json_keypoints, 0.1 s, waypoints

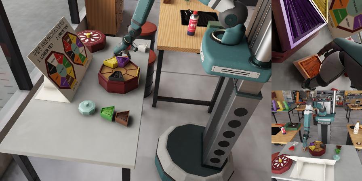R 592 -144 33, -10 -32 -94, 96 21 -18, 52, tips 15 1 124, 15 93 125, 6 44 74. Base. Camera 271 964 793, 15 -73 -67, -97 -23 3
{"arm": {"points": [604.5, -105.1, 146.4, 557.2, -151.3, 39.9, 626.7, -135.8, 26.9], "thumb": [14.9, 0.8, 124.5], "index": [14.7, 92.7, 125.3], "middle": [6.2, 43.6, 74.1]}, "base": [0.0, 0.0, 0.000]}

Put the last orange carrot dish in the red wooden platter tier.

{"arm": {"points": [604.7, -105.1, 141.1, 558.2, -151.3, 34.4, 626.6, -136.0, 21.7], "thumb": [14.9, 3.2, 124.5], "index": [14.7, 89.8, 125.3], "middle": [6.2, 43.8, 73.6]}, "base": [0.0, 0.0, -0.001]}
